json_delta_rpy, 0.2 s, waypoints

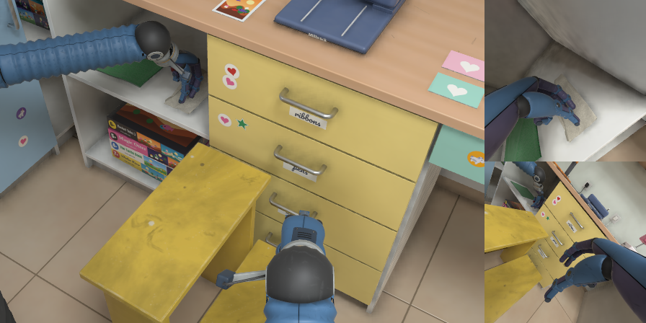R 677 87 638, 9 19 -98, 42 88 21, 65, tips 15 1 143, 24 81 142, 6 81 142, -9 31 71. L 619 758 434, -4 -4 -100, -74 -67 6, 14, tips 16 -27 144, 24 -56 142, 6 -56 142, -9 -32 71. Camera 457 -385 1448, 18 65 -74, 97 -24 3

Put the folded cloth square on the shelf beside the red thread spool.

{"right": {"position": {"x": -0.1, "y": -0.2, "z": -0.2}, "thumb": {"thumb_x": 0.1, "thumb_y": 0.0, "thumb_z": 0.0}, "index": {"index_x": 0.0, "index_y": 0.2, "index_z": 0.0}, "middle": {"middle_x": 0.0, "middle_y": -0.2, "middle_z": 0.0}, "ring": {"ring_x": 0.0, "ring_y": 0.0, "ring_z": 0.1}}, "left": {"position": {"x": -5.9, "y": 13.0, "z": 8.8}, "rotation": {"roll": 0.6, "pitch": -0.6, "yaw": 6.0}, "grip": 0.11, "thumb": {"thumb_x": -1.0, "thumb_y": -0.6, "thumb_z": 0.0}, "index": {"index_x": 0.0, "index_y": 0.2, "index_z": 0.0}, "middle": {"middle_x": 0.0, "middle_y": 0.0, "middle_z": 0.7}, "ring": {"ring_x": 0.0, "ring_y": 0.1, "ring_z": -0.4}}}
